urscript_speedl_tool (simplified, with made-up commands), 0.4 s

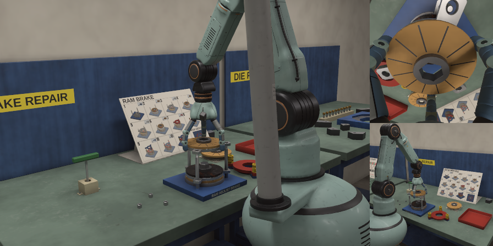R 56 342 1221, 0 100 0, -83 0 55, 125, tips 0 -71 148, 60 34 147, -61 35 147. Base. Camera 491, -1 21 98, 100 3 0

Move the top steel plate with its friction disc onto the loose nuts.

speedl(in_tool([0.176, 0.050, -0.112, 0.00, 0.00, 0.00]), a=5)
rq_move(58)
set_thumb([0.000, 0.000, 0.000])
set_index([0.000, 0.000, 0.000])
set_middle([0.000, 0.000, 0.000])
set_base([0.000, 0.000, 0.000])
